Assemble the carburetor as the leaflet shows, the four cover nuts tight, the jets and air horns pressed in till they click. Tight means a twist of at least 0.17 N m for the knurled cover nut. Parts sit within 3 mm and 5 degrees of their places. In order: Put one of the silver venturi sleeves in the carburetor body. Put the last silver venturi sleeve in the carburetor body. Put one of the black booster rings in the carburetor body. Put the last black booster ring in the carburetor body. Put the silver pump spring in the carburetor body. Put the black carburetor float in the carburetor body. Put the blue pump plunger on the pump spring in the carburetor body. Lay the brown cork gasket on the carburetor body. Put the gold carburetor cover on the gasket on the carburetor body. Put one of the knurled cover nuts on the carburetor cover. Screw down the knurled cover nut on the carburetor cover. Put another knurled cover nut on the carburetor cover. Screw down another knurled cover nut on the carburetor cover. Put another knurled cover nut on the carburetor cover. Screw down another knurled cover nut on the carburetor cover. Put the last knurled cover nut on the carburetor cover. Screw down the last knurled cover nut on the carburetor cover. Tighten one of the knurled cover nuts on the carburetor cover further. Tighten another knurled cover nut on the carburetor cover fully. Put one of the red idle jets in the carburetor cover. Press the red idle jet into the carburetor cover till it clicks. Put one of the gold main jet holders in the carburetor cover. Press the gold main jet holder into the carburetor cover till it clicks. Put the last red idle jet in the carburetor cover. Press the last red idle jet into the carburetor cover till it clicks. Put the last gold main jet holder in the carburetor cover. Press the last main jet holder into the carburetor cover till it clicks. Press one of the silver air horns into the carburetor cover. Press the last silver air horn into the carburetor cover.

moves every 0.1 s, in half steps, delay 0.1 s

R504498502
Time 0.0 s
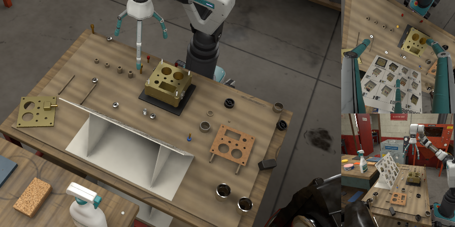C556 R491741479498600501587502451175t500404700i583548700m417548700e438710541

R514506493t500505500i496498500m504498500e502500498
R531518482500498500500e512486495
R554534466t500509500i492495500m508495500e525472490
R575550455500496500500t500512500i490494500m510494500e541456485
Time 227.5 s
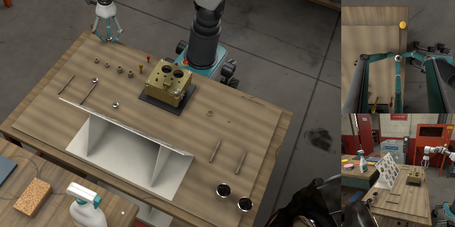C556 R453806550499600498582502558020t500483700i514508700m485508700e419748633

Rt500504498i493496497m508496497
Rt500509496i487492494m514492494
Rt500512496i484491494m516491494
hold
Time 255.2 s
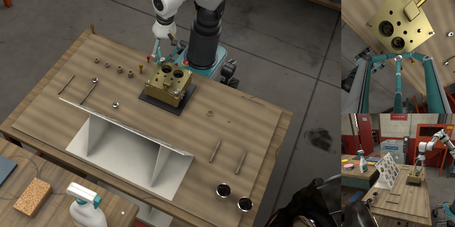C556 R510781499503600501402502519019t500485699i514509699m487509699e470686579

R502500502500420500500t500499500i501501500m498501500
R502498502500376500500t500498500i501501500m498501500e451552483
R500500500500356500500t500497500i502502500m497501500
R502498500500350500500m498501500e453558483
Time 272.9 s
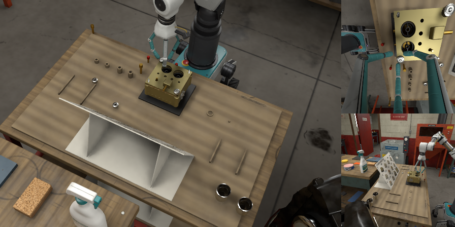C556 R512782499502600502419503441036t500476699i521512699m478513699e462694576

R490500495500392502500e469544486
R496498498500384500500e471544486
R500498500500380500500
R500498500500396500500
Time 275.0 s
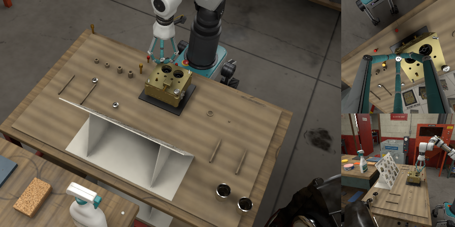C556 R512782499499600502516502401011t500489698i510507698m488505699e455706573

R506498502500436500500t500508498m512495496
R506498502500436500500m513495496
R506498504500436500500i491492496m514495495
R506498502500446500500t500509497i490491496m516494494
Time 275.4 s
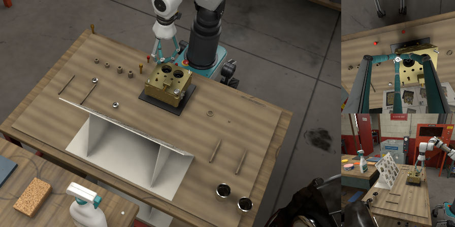C556 R512782500499600502549502413011t500489698i508506698m486504699e454709571

R504498502500464500500t500510497i489492496m518494494
hold
R504498500500492500500
Rt500510496i488494495m520494493
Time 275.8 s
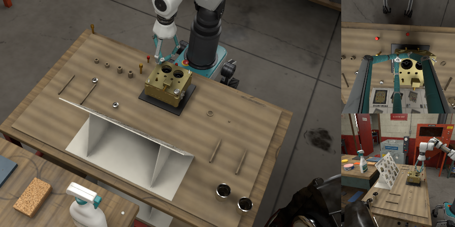C556 R512782500498600502562502422010t500490698i508503698m484503700e453711571

hold
hold
R504500498500502500500t500510497i489495496
R504500498500512500500t500514495i483492493m526491490e504494500
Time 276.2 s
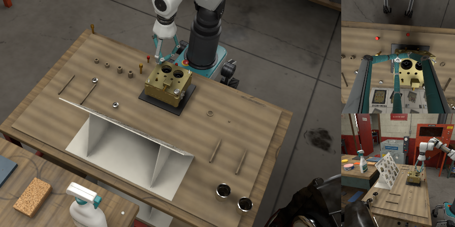C556 R512782500498600502563502422010t500490698i508502697m484504700e453711571

R502500496500524500500t500516494i481492492m527490489
R502502496500534500500i481492492
R502502496500538502500t500515494
R502500496500540502500
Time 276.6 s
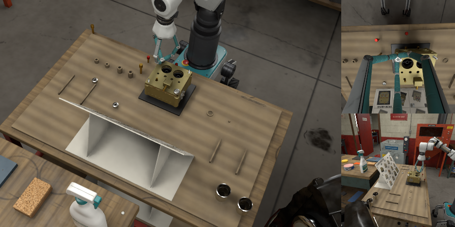C556 R512782500499600502551503414009t500491698i509500697m486505699e454709571

R502500496500540500500t500515494m526488489
R504500496498540500500t500515495
R502500494498540500500t500514495i484503496m524488490
R501502492500540500500t500512496
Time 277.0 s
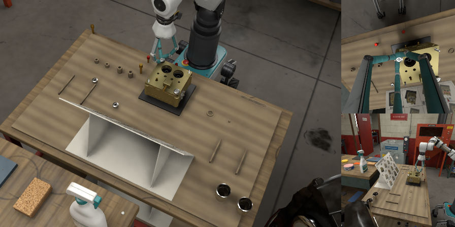C556 R511782500498600502532503405005t500493697i505491694m489499698e454708572

R501500490500540500500t500510497i488504497m519496493e504490504
R503498490500540498500t500507498i490506498m514500496e502490506
R503500490498538500500t500504499i494508500m506507500e502490506
R503500490498528500500t500502500i497511502m505507501e502492504
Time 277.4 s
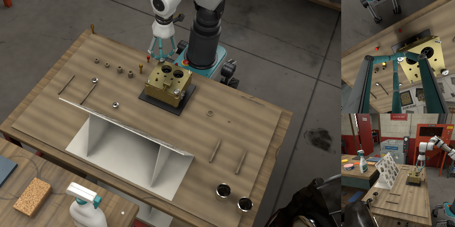C556 R511782500499600503512503401005t500493697i506490695m493494695e455705573

R503502490t500501500i497512502m504508502e498500502
Rt500502500i497512502m504507501
R505504492t500501501i497513502m503506501
Rt500501500i497512502m502503500
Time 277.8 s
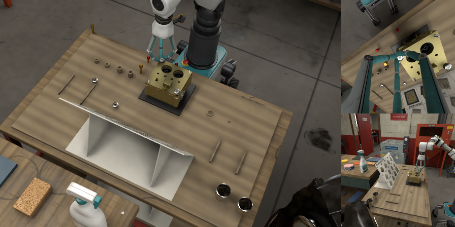C556 R511782500500600503506503400008t500491699i510492696m490501698e456705573

Ri498513502m502503500
Rt500501500
Rt500503499
R502498502500500500500t500508497i487497497m509496497
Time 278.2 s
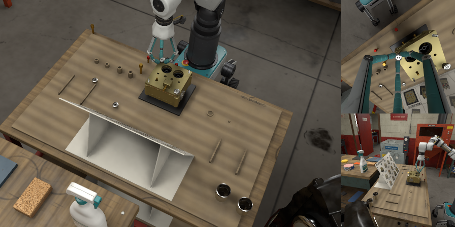C556 R511782499500600502506502400014t500487700i514505700m489505699e456705573

Rt500509497m510495497
Rt500508498
Rt500508498i488495496
hold
R502498500500500500500t500506498
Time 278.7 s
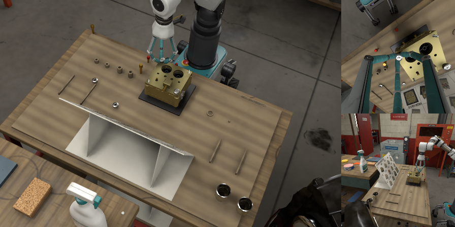C556 R511782499500600503506503400010t500489699i514506700m491503699e455705573

Rt500507498
hold
hold
hold
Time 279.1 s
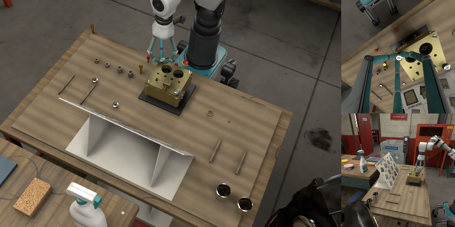C556 R511781499500600503506503400010t500490699i514506700m491503699e455705573

Rt500505498i490496497m506499498
Rt500501499i496499499m502500499
Rt500499500i500501500m499501500
Rt500496500i502502499m497503500
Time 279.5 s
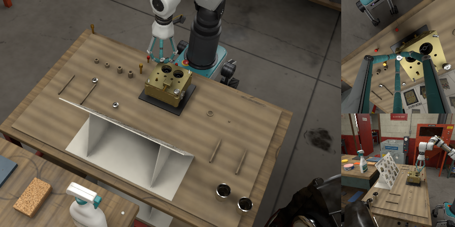C556 R511781499500600503506503400012t500489699i515506700m490503699e455705573

Rt500495500i503503499m496504500
R504500502t500491500i505505499m493506500
Rt500493500m493505500
Rt500495500i502502500
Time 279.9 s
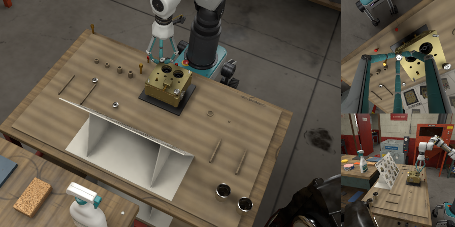C556 R511782499500600503506503400028t500480699i519510699m483509699e455705573

R504498502500498500500
R504498500500470502500i499500500
R506500498500434502500
R508500497500404502500e491534483
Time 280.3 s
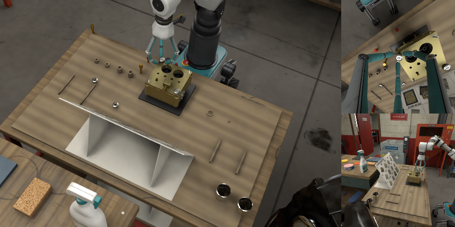C556 R511781499499600502514503401033t500477699i520511699m480511699e455706572

R508500497500392500500e487538485
R506498500500416500500e489530489
R504498502500450500500
R504498502500478500500
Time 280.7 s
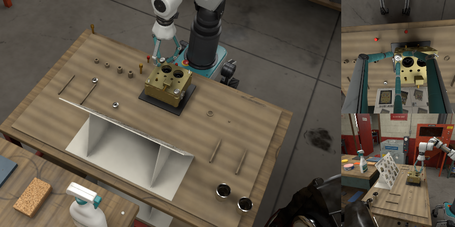C556 R512782499498600502560502420033t500477699i520511699m480511699e453711571

hold
hold
hold
hold
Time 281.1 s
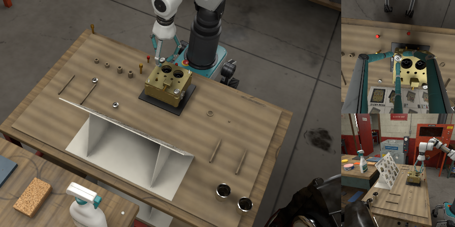C556 R512782499498600502565502424033t500477699i520511699m480511699e453711570

R504498500
R506498498t500502500i498499500m502500500
Rt500508500i493496500m506497500
Rt500503500i499499500m501499500
Rt500504499i494496498m506496499
Rt500503500i498499500m501499500
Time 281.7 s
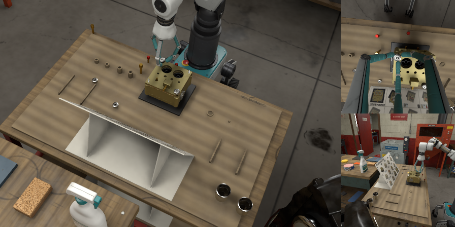C556 R512782499498600502565502424024t500481699i515509699m484509699e454711570

Rt500504501i497499501m503499501
Rt500504500i497499501m502499501
Rt500506499i496498500m504498500
Rt500506498i496497498m504498498
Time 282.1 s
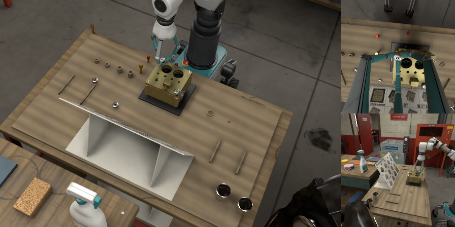C556 R512781499498600502565502424017t500484700i512507700m488507700e454711570

Rt500509497i490494496m509495496
Rt500515495i484491494m515491494
Ri485491494
R504502502500502500500
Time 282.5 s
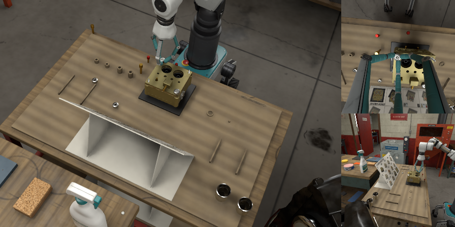C556 R512781499498600501565502424015t500483700i508509699m489508698e454711570

R506502502500512500500
R506502502500522500500
R506502502500532500500
R506502502500536500500e502492504
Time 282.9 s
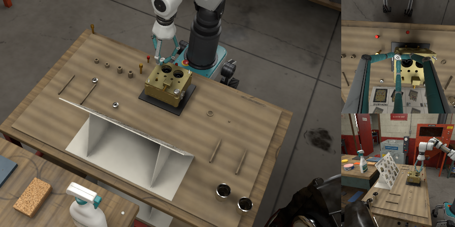C556 R512781499498600501558502418017t500482700i509510699m489508698e454710570

R506502502500538500500
R506502502500536500500
R506502500500528500500
hold
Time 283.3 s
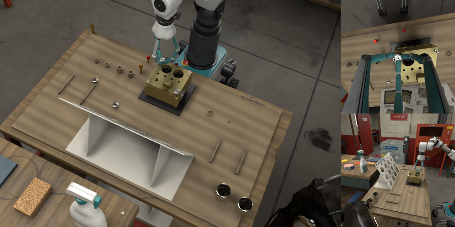C556 R512781498498600502541502409017t500481700i509510699m489508699e455708571

hold
hold
hold
R506500502500512500500t500519494i486487494m514490494
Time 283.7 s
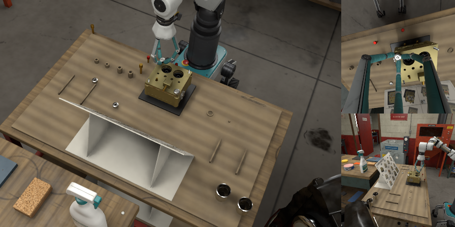C556 R512781498498600502539502408017t500481700i509510699m490507698e455708571

R506500502500524500500i485486494m515490494
R504498502500534500500i485486493e504486506
R504498502500538500500
R506496502500538500500
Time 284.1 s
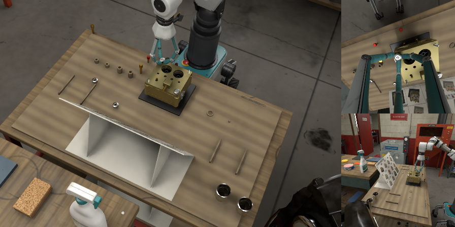C556 R511781498498600502525503403017t500482700i510510699m491508698e456706572

R506496502500536500500i484487493
R506496502500528500500
hold
Rm514488494
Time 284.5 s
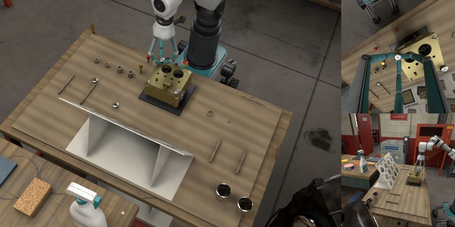C556 R511781498499600503509503400017t500482700i510510699m491509699e456705572

hold
hold
R506496500500510500500t500522493i480485491m517486492
R506496500500520500500t500528490i473481487m524481487
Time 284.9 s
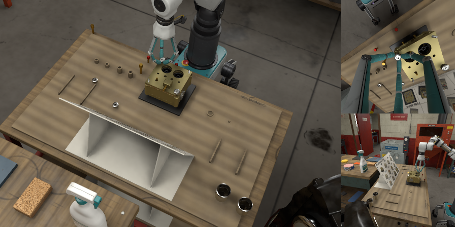C556 R511781498499600503507503400017t500482700i510510699m491509699e456705572

R506498500500528500500t500528489i472481486m525481486
R506498500498532500500t500529489m525480486
R504498500498532500500i472480486m525481487
R502498500498532500500t500521493i482486491m515486492
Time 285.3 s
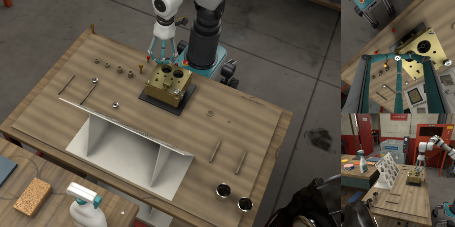C556 R512781498499600503492502400015t500483700i509509699m493510698e457704572

Rt500523492i479484490m518484491
R502498500500514500500t500526491i475483488m520482489
Rt500528489i472482486m523480487
hold
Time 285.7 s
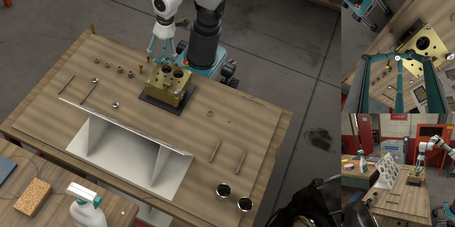C556 R511781498500600502482502402016t500483700i511507699m494511698e457703573

hold
Rt500519494i482488492m514486493
Rt500506498i494496498m505495498
R502498500t500499500i501500500m500499500
Rt500499500i501501500m499500500
Rt500498500i501501500
Rt500498500i501501500m499501500
Rt500495500i506503500m493502500
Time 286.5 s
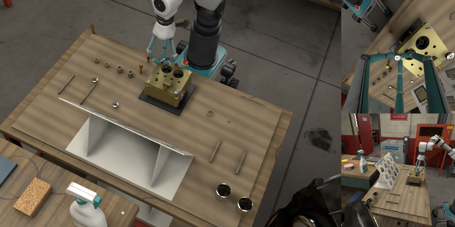C556 R511781498500600502482502402021t500480700i513509699m492513699e457703573

Rt500493500i509505500m487503501
Rt500496500i508504500m488501501
Rm493499501
R502498500500494500500i502500500
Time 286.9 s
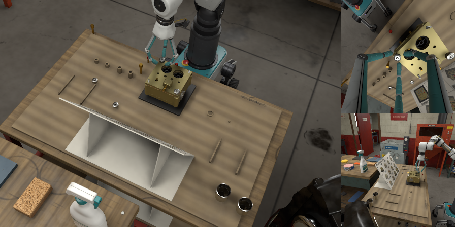C556 R511781498500600502482502402039t500474700i522513699m479514700e457703573

R494496498500460500500m499499500e490514499
R488496497500426500500
R488496499500430500500m499500500
R492498499500454500500m499500500
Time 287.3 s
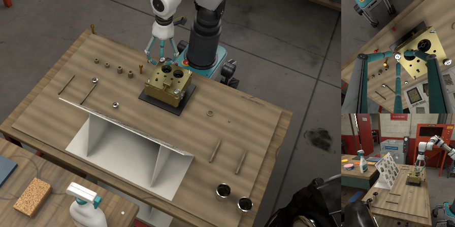C556 R510781498499600502509502400039t500474700i523513699m478513700e455706573

hold
hold
hold
hold
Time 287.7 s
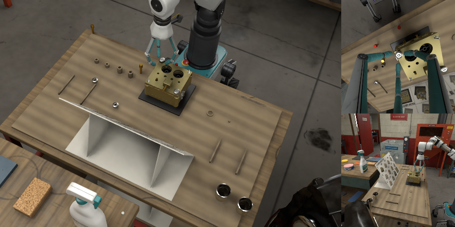C556 R509781498499600502518502402039t500474700i523513699m477513700e454707572

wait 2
R502498502t500504500i498499500m503498500
Rt500509500i493496500m508495500
Rt500503499i498499499m502498499
Rt500507498i492495498m508495498
Rt500508497i489493496m510495496
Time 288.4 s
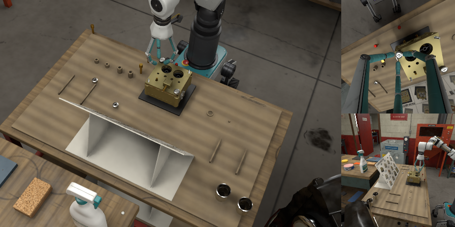C556 R509781498499600502518502402027t500481699i519511699m483509699e454707573

hold
Rt500505499i491494498m503498499
Rt500503499i493495498m498501501
hold
Ri492495498m499500501
Rt500504499
hold
Rm501500499
hold
Ri491494497
Rt500505499m501500500
hold
Rt500507498i488492496m503498499
R502498500500504500500t500513495i480488492m511493495
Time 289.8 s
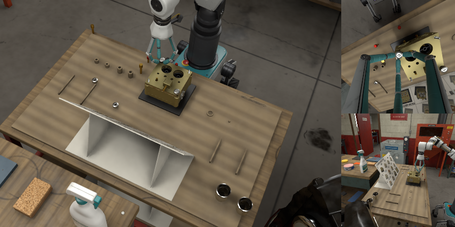C556 R509781498499600502518502402018t500484698i517511699m492505696e454707573

R502498502500508500500t500518494i474484489m516490493
R502498502500512500500t500519493i473483488m516491493
R502498502500512500500t500516495i480484491m512493495
R504496504500512500500t500519494i486483493m515491494
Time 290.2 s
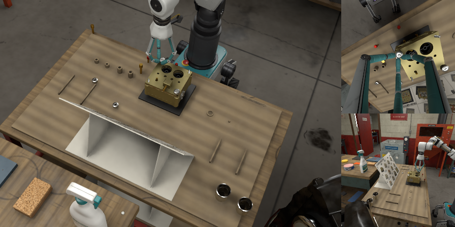C556 R509781498499600502514503401007t500486697i503510695m495501695e454707573

R506496502500512500500t500519494i487483493m516493494
Rt500517494i488484493m514494494
Rt500515496i492486496m512497496
Rt500511497i497489498m507500498
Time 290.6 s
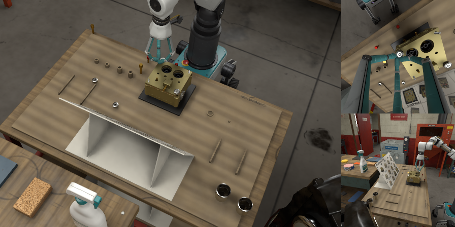C556 R508781498499600502508503400005t500488698i500510695m495499695e454706573

Rt500507499i501491500m504502500
Rt500505499i503492501m501503501
Rt500503499i506494501m499505501
R504498500t500502500i507495502m497506502
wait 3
R502498500
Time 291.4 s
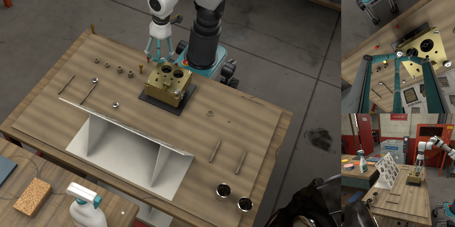C556 R508781498499600502508502400006t500487699i501510697m494500697e454706573

hold
R504498502
hold
Rt500502499
Ri504497500
Rt500498499i507498501m497504501
Rt500492500i513502502m491507502
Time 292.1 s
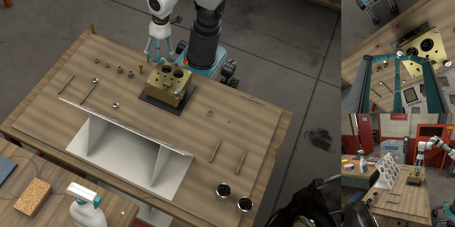C556 R508781498499600502507502400007t500488699i503509697m492502697e454706573

Rt500489501i517504503m488509502
Rt500491501i519504503m490506501
Ri516501502
Ri511499501
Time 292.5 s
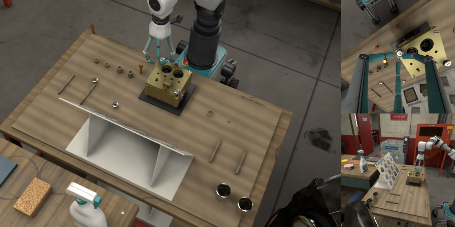C556 R508781498500600502508502400034t500476699i519514700m480512700e454706573

Ri502499500
R504498500500494500500i497499500
R516500503500460502500
R526500504500426502500
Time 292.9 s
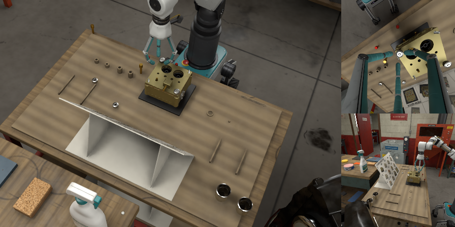C556 R508781498500600502509502400037t500476699i523512700m479512700e454707573

R526502504500430500500e499524482
R518500503500454500500e499514490
R508498501
hold
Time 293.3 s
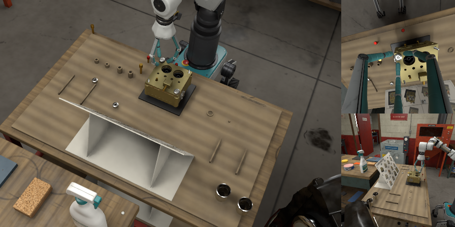C556 R512781499499600502541503409036t500476699i522512700m479512700e454709571

hold
hold
hold
R504498500
Rt500503500i496498500m503499500
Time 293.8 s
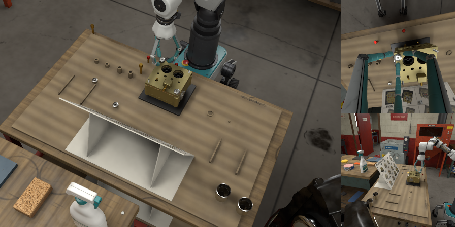C556 R512781499498600502543503410036t500476699i522512700m479512700e454709571

Rt500508500i492496500m507496500
Rt500512500i489494500m510494500
Rt500504499i494497498m505497499
Rt500510497i487493495m512493496
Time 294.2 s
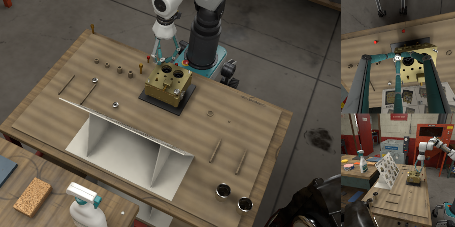C556 R512781499498600502543503410019t500483700i512507700m486508700e454709571

Rt500520493i478487490m523487490
Rt500522492i475485489m526485489
R502504500500506500500t500524491m528485488
R502502498500512500500
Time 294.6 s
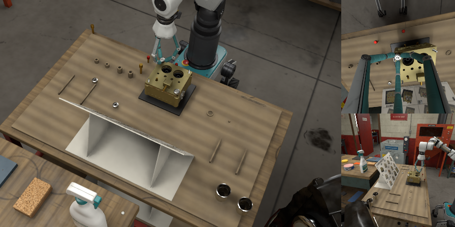C556 R512780499498600502542503409019t500483699i512508699m486507699e454709571

R502502498500518500500
R502502498500520500500
R502502500500522500500
R502502500500520500500
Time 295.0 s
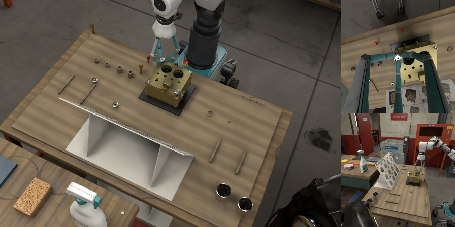C556 R512780499499600502533502406019t500483699i514507699m487508699e455708571

R502500500500514500500i472485488
hold
R504500500
hold
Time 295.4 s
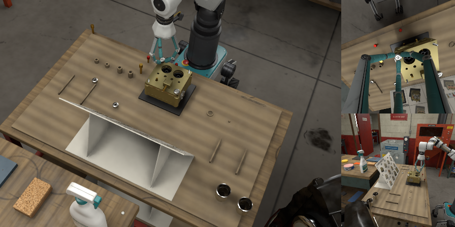C556 R512781499499600502527502404019t500483699i515506700m488509699e455708571

hold
R504500500500508502500
R504500500500514502500
R504502500500520500500
R504502500500522500500
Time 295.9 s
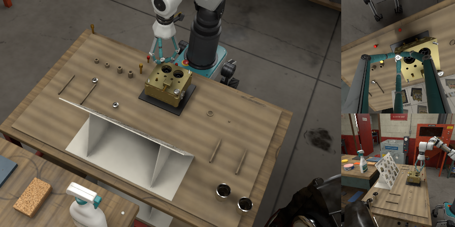C556 R511781499499600502522503402019t500483699i515506700m489509699e455707571

R506502500500522500500
R506502500500520500500e504492502
R508502499500516500500
hold
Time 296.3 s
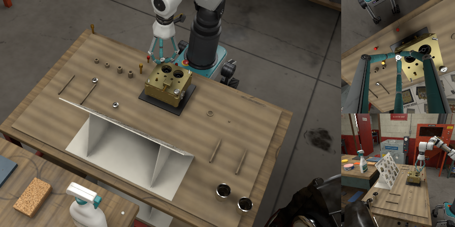C556 R511781499499600503511503401019t500483699i516505700m490510699e455706572

hold
hold
hold
R508502499500502500500
R508502499500504500500
